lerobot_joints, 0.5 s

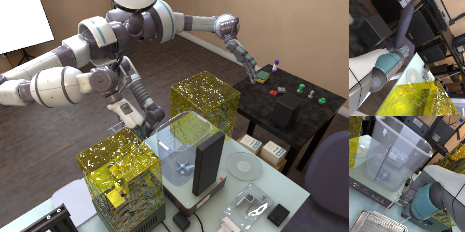R joints 110 83 -63 132 64 -73 51, 632 -352 207, 7 -1 -100, 100 2 7, 0, tips 21 52 152, 30 67 154, 6 68 153. L joints 49 74 -1 138 71 -53 126, 629 221 288, 33 -91 -25, -77 -41 49, 35, tips 72 -128 91, 38 -177 120, 6 -189 125. Torso joints 286. Camera 1220 -683 934, -55 49 -68, 66 75 1
{"right_j1.pos": 110.0, "right_j2.pos": 82.5, "right_j3.pos": -63.2, "right_j4.pos": 132.2, "right_j5.pos": 64.4, "right_j6.pos": -72.7, "right_j7.pos": 50.9, "right_grip.pos": 0, "right_thumb_x.pos": 20.8, "right_thumb_y.pos": 52.5, "right_thumb_z.pos": 151.9, "right_index_x.pos": 29.8, "right_index_y.pos": 67.4, "right_index_z.pos": 154.2, "right_middle_x.pos": 5.8, "right_middle_y.pos": 67.8, "right_middle_z.pos": 153.1, "left_j1.pos": 49.4, "left_j2.pos": 73.7, "left_j3.pos": -0.9, "left_j4.pos": 138.4, "left_j5.pos": 70.7, "left_j6.pos": -52.9, "left_j7.pos": 125.7, "left_grip.pos": 30, "left_thumb_x.pos": 72.1, "left_thumb_y.pos": -127.7, "left_thumb_z.pos": 91.4, "left_index_x.pos": 37.7, "left_index_y.pos": -177.2, "left_index_z.pos": 119.6, "left_middle_x.pos": 6.2, "left_middle_y.pos": -189.2, "left_middle_z.pos": 125.4, "t1.pos": 286.3}

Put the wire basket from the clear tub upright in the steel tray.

{"right_j1.pos": 110.0, "right_j2.pos": 82.5, "right_j3.pos": -63.2, "right_j4.pos": 132.1, "right_j5.pos": 64.5, "right_j6.pos": -72.7, "right_j7.pos": 50.9, "right_grip.pos": 15, "right_thumb_x.pos": 21.6, "right_thumb_y.pos": 37.7, "right_thumb_z.pos": 152.9, "right_index_x.pos": 29.8, "right_index_y.pos": 77.2, "right_index_z.pos": 154.2, "right_middle_x.pos": 5.8, "right_middle_y.pos": 76.8, "right_middle_z.pos": 153.5, "left_j1.pos": 49.4, "left_j2.pos": 73.7, "left_j3.pos": -0.9, "left_j4.pos": 138.4, "left_j5.pos": 70.7, "left_j6.pos": -52.9, "left_j7.pos": 125.7, "left_grip.pos": 29, "left_thumb_x.pos": 72.2, "left_thumb_y.pos": -127.6, "left_thumb_z.pos": 91.4, "left_index_x.pos": 37.7, "left_index_y.pos": -177.3, "left_index_z.pos": 119.5, "left_middle_x.pos": 6.2, "left_middle_y.pos": -189.2, "left_middle_z.pos": 125.4, "t1.pos": 286.3}
